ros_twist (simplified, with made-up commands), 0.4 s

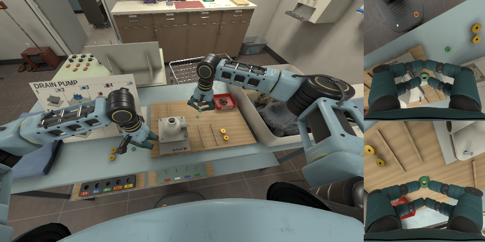R 508 -165 126, 0 -1 -100, 43 90 0, 10, tips 19 -13 108, 19 13 108, -19 6 108, -19 -6 108. L 360 112 126, 0 0 -100, 43 90 0, 0, tips 19 6 108, 19 -7 108, -19 -13 108, -19 14 108. Base. Head -9 54. Camera 126 -11 583, 57 -9 -82, -15 -99 0

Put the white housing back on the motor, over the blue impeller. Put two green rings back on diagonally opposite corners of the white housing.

right_twist: {linear: {x: -0.019, y: 0.151, z: 0.001}, angular: {x: -0.01, y: 0.00, z: -0.61}}
right_gripper: {position: 0.000}
right_thumb: {thumb_x: 0.000, thumb_y: 0.000, thumb_z: 0.000}
right_index: {index_x: 0.000, index_y: 0.000, index_z: 0.000}
right_middle: {middle_x: 0.000, middle_y: 0.000, middle_z: 0.000}
right_ring: {ring_x: 0.000, ring_y: 0.000, ring_z: 0.000}
left_twist: {linear: {x: 0.018, y: -0.109, z: 0.004}, angular: {x: 0.01, y: -0.01, z: -0.58}}
left_gripper: {position: 0.000}
left_thumb: {thumb_x: 0.000, thumb_y: 0.000, thumb_z: 0.000}
left_index: {index_x: 0.000, index_y: 0.000, index_z: 0.000}
left_middle: {middle_x: 0.000, middle_y: 0.000, middle_z: 0.000}
left_ring: {ring_x: 0.000, ring_y: 0.000, ring_z: 0.000}
cmd_vel: {linear: {x: 0.000, y: 0.000}, angular: {z: 0.000}}
head: {pan: 0.00, tilt: 0.00}
